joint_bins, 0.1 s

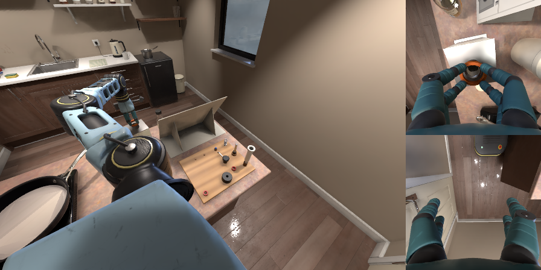R joints -31 147 32 94 -44 77 120, 485 -240 1285, 0 0 -100, 0 100 0, 112, tips 19 -66 131, 19 66 131, -19 66 131, -19 -66 131. L joints 89 116 -100 52 97 -82 22, 79 780 1101, 0 0 -100, -6 -100 0, 22, tips 19 19 130, 19 -19 130, -19 -21 130, -19 20 130. Torso joints 877. Base. Head 58 45. Camera 95 71 1580, 38 60 -71, 85 -53 0

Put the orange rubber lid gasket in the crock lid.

128 128 128 128 128 128 128 255 128 128 128 128 128 128 128 128 128 128 128 128 129 128 127 128 128 129 128 17 128 128 128 128 128 128 128 128 128 128 128 128 128 128 128 128 128 128
